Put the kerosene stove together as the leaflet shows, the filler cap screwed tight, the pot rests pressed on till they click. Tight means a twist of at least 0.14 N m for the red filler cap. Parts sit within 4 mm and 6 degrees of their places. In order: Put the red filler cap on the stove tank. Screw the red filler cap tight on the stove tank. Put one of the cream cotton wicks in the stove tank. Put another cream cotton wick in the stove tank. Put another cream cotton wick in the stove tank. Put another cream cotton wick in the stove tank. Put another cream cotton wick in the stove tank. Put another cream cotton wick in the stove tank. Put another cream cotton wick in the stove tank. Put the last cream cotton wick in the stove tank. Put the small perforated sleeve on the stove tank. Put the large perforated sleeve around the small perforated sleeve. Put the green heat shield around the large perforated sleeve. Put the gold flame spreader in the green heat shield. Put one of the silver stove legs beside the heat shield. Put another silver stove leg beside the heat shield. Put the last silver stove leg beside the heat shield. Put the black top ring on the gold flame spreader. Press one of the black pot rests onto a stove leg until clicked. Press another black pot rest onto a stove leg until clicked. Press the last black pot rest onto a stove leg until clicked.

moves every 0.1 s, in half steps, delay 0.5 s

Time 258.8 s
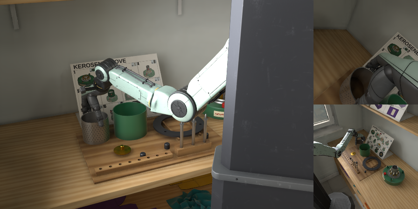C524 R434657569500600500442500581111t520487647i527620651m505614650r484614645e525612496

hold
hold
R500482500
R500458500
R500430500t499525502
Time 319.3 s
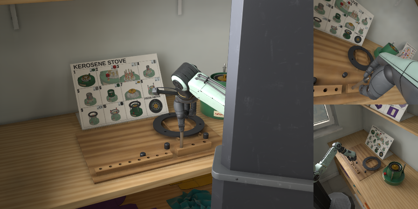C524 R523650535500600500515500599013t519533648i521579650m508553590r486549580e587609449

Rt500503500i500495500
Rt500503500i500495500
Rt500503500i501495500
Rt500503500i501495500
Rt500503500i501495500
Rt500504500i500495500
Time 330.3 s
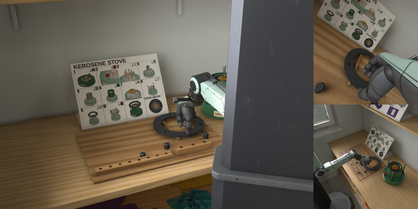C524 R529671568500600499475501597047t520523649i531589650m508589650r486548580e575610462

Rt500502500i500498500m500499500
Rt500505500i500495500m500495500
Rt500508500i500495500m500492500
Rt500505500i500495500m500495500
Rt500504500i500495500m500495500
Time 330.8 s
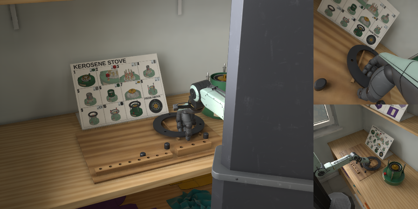C524 R529677568500600499475502597047t520523649i531589650m508589650r486548580e575610462

Rt500504500i500495500m501500500
Rt500501500i500499500
Rt500509498i499495499m500495499r500500498
R500500500498500499500t501519495i499490497m499490497r500500496
R498494504492500499500t502524493i499487496m499488496
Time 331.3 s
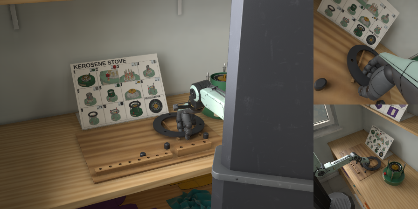C524 R529677568500600499475501597034t520529649i531582650m508582650r486548580e575610462

R498488506486500497500t502521494i499489497m499490496r500500496
R496486509481500494500t502520495r500500497
R498488510476500495500t501517496i499491498m499492498r500500497
R497490512474500494500t501514497i499493499m500495499r500501497
R498492510474500494500t501511497i499495499m500497499r500501497
R498490510474500494500t501508498i500496499m500498499r500501497
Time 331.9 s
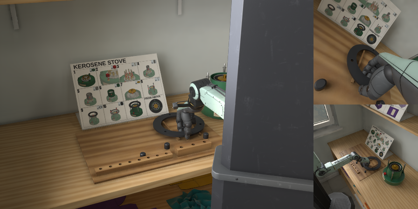C524 R529676568501600495475505597029t520532649i531580650m508580650r486548576e575610463

R499490508477500493500t501504499i500497499
R498490506475500492500t500500501i500499500m500499500r500500501
R498492504471500492500t500498500i500501500m500501500
R498492506469498492500t500498500
R499492508471498492500t500498500i500501500m500502500
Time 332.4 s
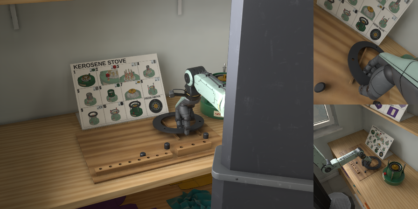C524 R529674569506596473476528593027t519533648i530579650m508579649r486549571e570608476

R499492508474500494500t500498500
R498494506480502496500t500497500i499501500m500502500
R498496504488500497500t500498500
Rm500501500
hold
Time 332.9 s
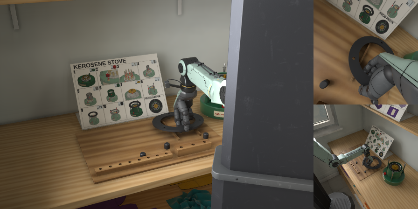C524 R529672570514585449479553582030t520531648i531582650m508580649r486550571e563603493

Rt500502500i500498499r500499508
Rt500505500
hold
Rt500504500i500499500
Rt500504500i501500500
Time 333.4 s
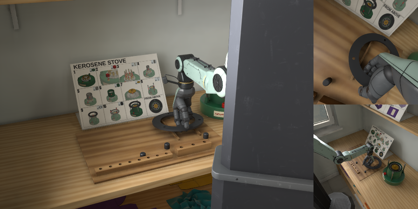C524 R529671570516577438481564574036t519529649i530584650m508583650r486550572e560597505

Rt500504500
Rt500503500i500499500
Rt500503500
Rt500503500
Rt500503500
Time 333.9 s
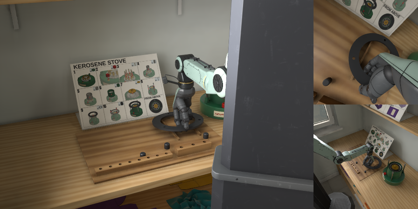C524 R529671570516577438481564574031t520534649i531584650m508584650r486549579e560597504

Rt500503500
Rt500503500
Rt500503500
R500492500t500503499i499495499m500497499
R500484500t501512496i499490498m499492498r500500497
R500478500t502521492i498486497m499487496
R500476500t502522491i498485496m499487495r500500496
R500478500m500487495r500500497
R499484502t503516494i499485496r500500497
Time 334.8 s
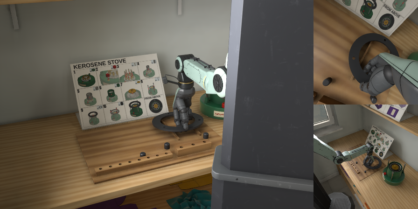C524 R529671570516577438481564574024t520541649i531585650m508584650r486549579e560597504

R500490500i499486496r500501497
Rr500501497
R500496500504500502500
Rr500501497
hold
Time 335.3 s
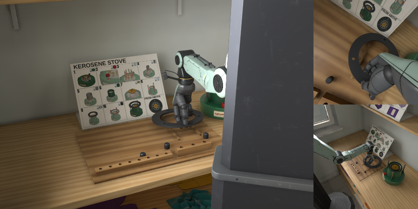C524 R529666570516577438481564574015t519548646i530583650m508581650r486549575e560597504

R501496503504500500500
R501486503508500501500r500501498
R504474502512502503500
R509462504514504503500
R515452511516504504500
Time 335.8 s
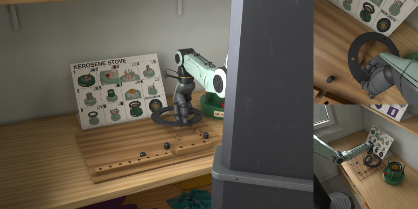C524 R529665570516577438481564574014t519547647i531582650m508580649r486550571e560597504

R519440517514506503500
R524430521514508503500
R527422524514508503500
R527416524512510503500
R529412525513510501500
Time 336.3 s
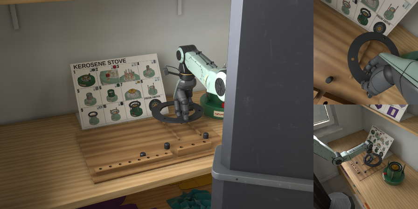C524 R529660571514581443481559579014t519547647i531582650m509580649r486551568e561599501

R532414526514510502500
R536422532514512502500
R546432541513514501500
R555452551511518500500
R562470560506522500500
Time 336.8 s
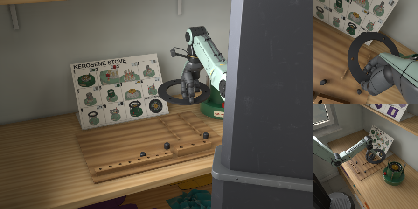C524 R536641577508587452486549586014t519547647i531582650m509580649r486551568e564600500

R567486564500522500500
R568494565496522500500
R569500563496522500500
R566498562496522500500
R559498557495520502500
